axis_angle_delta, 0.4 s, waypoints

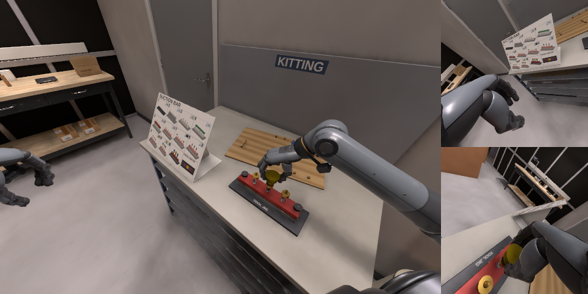R 431 -302 990, 0 2 -100, 65 76 1, 34, tips 16 19 123, 26 69 125, 6 70 125, -14 43 56. L 450 301 1129, 0 0 -100, -96 29 0, 32, tips 17 -22 124, 26 -71 124, 6 -71 124, -13 -40 67. Base. Head -17 38. Camera 132 -25 1413, 75 -23 -62, -29 -96 0

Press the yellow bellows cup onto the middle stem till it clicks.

right position: 0.0 0.0 -0.2; rotation: -0.96 0.03 -0.28 0.5; gripper: 4.4; thumb: 0.0 -0.6 0.0; index: 0.1 0.8 0.0; middle: 0.0 0.7 0.0; ring: 0.0 -0.1 0.2
left position: 0.0 0.0 -0.1; rotation: 0.07 0.52 -0.85 0.6; gripper: 3.2; thumb: 0.0 0.0 0.0; index: 0.0 0.0 0.0; middle: 0.0 0.0 0.0; ring: 0.0 0.0 -0.1
base: 0.0 0.0 0.0
